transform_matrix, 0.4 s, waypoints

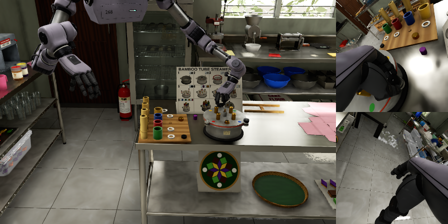R 481 -310 413, 0 0 -100, 82 57 0, 96, tips 15 -12 123, 26 105 124, 5 106 125, -16 106 122, -40 102 103. L 286 505 119, 1 0 -100, -13 99 0, 23, tips 15 -28 124, 22 -66 125, 5 -66 125, -12 -43 56, -28 -40 50. Base. Camera 1518 -524 806, -79 43 -43, 48 88 0
right matrix: -0.571 0.821 -0.001 0.481 0.821 0.571 0.000 -0.310 0.000 -0.001 -1.000 0.413; gripper: 0.096; thumb: 0.015 -0.012 0.123; index: 0.026 0.105 0.124; middle: 0.005 0.106 0.125; ring: -0.016 0.106 0.122; little: -0.040 0.102 0.103
left matrix: -0.991 -0.131 0.010 0.286 -0.131 0.991 0.004 0.505 -0.011 0.003 -1.000 0.119; gripper: 0.023; thumb: 0.015 -0.028 0.124; index: 0.022 -0.066 0.125; middle: 0.005 -0.066 0.125; ring: -0.012 -0.043 0.056; little: -0.028 -0.040 0.050
base: 0.000 0.000 0.000

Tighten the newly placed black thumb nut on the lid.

right matrix: -0.571 0.821 -0.001 0.481 0.821 0.571 0.002 -0.310 0.002 0.000 -1.000 0.413
left matrix: -0.743 0.669 -0.003 0.287 0.669 0.743 0.005 0.506 0.005 0.002 -1.000 0.119; gripper: 0.008; thumb: 0.014 -0.034 0.123; index: 0.022 -0.062 0.124; middle: 0.005 -0.062 0.124; ring: -0.012 -0.043 0.057; little: -0.028 -0.040 0.051
